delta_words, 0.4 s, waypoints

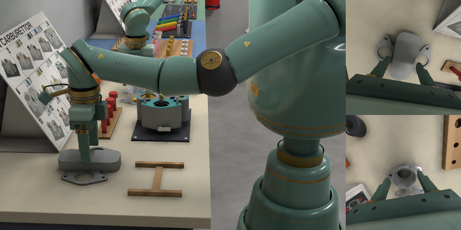R -117 490 1384, 0 100 0, 100 0 -6, 72. L -191 483 911, 1 100 0, 6 0 100, 70. Base. Camera 529, 0 40 92, 100 1 0

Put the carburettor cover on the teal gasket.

R right 0 L left 1 down 19 tipaway 0
